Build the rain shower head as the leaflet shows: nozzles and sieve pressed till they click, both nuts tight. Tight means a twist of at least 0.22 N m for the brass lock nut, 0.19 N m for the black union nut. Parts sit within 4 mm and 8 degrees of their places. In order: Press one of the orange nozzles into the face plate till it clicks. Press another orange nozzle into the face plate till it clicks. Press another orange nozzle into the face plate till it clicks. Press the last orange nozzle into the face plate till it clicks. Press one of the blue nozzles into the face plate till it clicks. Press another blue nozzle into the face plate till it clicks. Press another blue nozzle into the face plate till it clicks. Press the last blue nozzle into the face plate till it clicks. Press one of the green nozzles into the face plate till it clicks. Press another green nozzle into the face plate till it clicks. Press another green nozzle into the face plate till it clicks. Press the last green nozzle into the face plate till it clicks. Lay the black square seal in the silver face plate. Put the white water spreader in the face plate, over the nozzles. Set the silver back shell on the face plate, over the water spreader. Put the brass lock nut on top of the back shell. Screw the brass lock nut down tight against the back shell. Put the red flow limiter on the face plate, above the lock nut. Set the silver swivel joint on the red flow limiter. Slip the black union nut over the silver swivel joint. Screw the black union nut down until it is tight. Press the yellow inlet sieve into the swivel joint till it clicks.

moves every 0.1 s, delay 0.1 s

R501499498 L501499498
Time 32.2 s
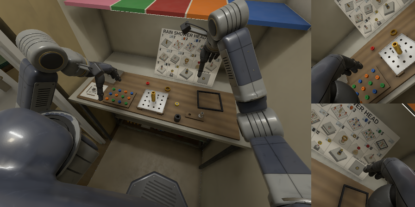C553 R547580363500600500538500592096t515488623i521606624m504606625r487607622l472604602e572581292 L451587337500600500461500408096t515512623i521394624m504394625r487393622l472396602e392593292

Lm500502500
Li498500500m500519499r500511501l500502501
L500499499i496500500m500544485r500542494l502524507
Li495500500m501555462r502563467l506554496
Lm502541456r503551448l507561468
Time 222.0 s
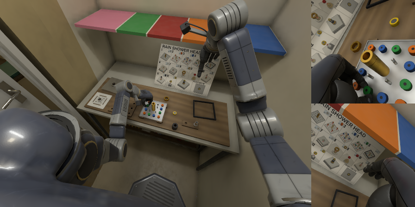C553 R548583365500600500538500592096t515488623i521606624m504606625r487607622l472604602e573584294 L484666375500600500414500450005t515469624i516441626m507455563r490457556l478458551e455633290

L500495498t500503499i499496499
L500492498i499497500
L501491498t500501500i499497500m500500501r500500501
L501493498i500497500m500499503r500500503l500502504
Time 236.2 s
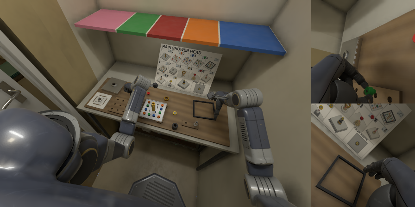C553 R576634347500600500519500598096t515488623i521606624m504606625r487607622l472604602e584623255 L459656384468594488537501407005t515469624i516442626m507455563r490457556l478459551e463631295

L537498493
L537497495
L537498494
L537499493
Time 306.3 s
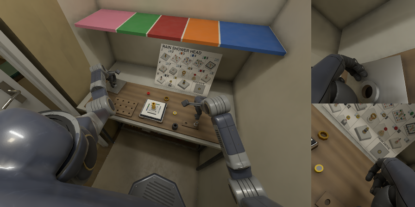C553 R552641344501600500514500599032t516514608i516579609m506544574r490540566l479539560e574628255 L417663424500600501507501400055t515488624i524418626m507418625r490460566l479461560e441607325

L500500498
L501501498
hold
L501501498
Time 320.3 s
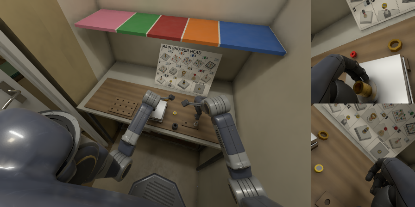C553 R551641344501600500514500599032t516514608i516579609m506544574r490540566l479539560e573628255 L494658366503600501513500401036t514480624i523428626m506429625r490457556l478458551e460637277

L500503499
L500499499
hold
L500499499
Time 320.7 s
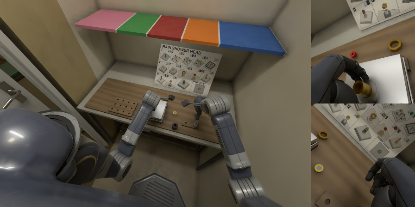C553 R552637341501600500514500599032t516514608i516579609m506544574r490540566l479539560e574624252 L495655363503600501512500401036t514480624i523428626m506429625r490457556l478458551e460633274

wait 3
L500500499t501482496i499510497m500508498
Lt501492499i500505499m500504499
Lt500501500i500499500m500499500
Lt500502500i500498500m500498500
Lt500503500i500497500m500497500
Lt500503500i500496500m500496500
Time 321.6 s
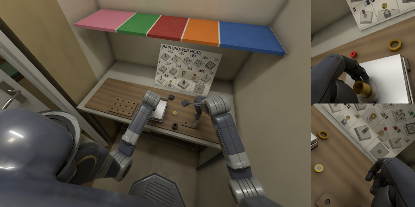C553 R552637341501600500514500599032t516514608i516579609m506544574r490540566l479539560e573624252 L495655363503600501512500401040t514482625i524426626m506427625r490457556l478458551e460633274

Lt500508500i500491500m500490500r500501502l500501501
Lt501508500i500491500m500487500r500502506l501502505
Lm500488500r500501505l500501504
Lm500492499r500501503l501502504
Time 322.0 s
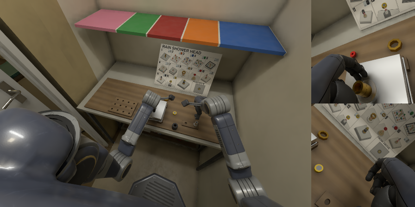C553 R551641345501600500514500599032t516514608i516579609m506544574r490540566l479539560e573628255 L494658366503600501513500401058t514490625i524417626m506416625r490459560l478460554e460637277

Lr500500502l501502503
Lm500501500r500500502l501501503
Lm500504501r500500502
L500497499r500500502
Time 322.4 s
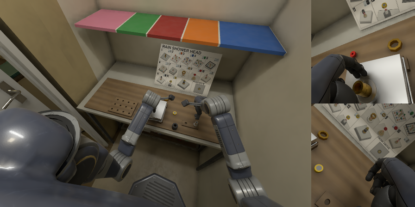C553 R551641345501600500514500599032t516514608i516579609m506544574r490540566l479539560e573628255 L494659366503600501513500401062t515491625i524416626m506412625r490459563l479461558e460637277

L500495499m500503500r500500502l500500501
L499491499r500500502l500500501
L499486500l500500501
L500481500r500501501
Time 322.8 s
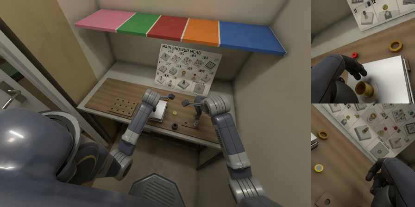C553 R551641345501600500514500599032t516514608i516579609m506544574r490540566l479539560e573628255 L494656366503600501513500401060t515491625i524416626m506415625r490459565l479461559e460636277

L501477499
L501477498
L501480498
L500488498
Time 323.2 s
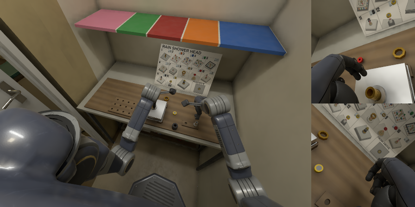C553 R551641344501600500514500599032t516514608i516579609m506544574r490540566l479539560e573628255 L494647366503600501513500401060t515491625i524416626m506415625r490460566l479461559e462636281

hold
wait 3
Li500499500
Lt500503500i499495500m499508498
Lt500510501i496488501m499523487
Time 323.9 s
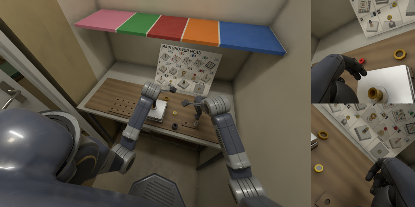C553 R551641344501600500514500599032t516514608i516579609m506544574r490540566l479539560e573628255 L494645366503600501513500401060t515491625i524415626m506416625r490460566l479461559e463635283

Lt500517499i494483499m499538466
Lt500517498i494485498m500531459
Li495491498m501516469
Lm501504485
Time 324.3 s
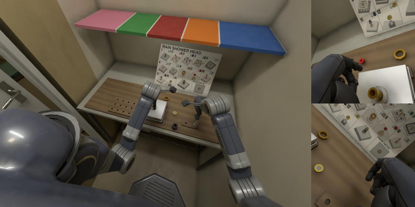C553 R551641344501600500514500599032t516514608i516579609m506544574r490540566l479539560e573628255 L494645366503600501513500401068t515509624i517396624m505455587r490460566l479461559e463635283

Lm501502493
Lm500500495
hold
Lm500499498
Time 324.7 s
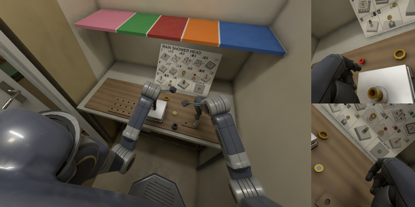C553 R551641344501600500514500599032t516514608i516579609m506544574r490540566l479539560e573628255 L494645366503600501513500401070t515512623i515396624m506457575r490460566l479461559e463635283

hold
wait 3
L502499501500503500500t500491501i500505501
L504498504500507500500t500484501i500512501
L506498508500512500500t500485501i500512500
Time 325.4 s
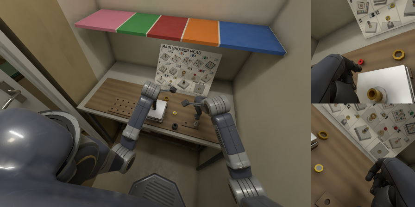C553 R551641344501600500514500599032t516514608i516579609m506544574r490540566l479539560e573628255 L495645367503600500509500400063t515507624i515401626m506456574r490460566l479461559e463635283

L507499510500515500500t500488500i500507499
L508500510500517500500t500488500i500508499
L508500509501517500500t500493500i500511500
L508499509501517500500t500495500i500505500
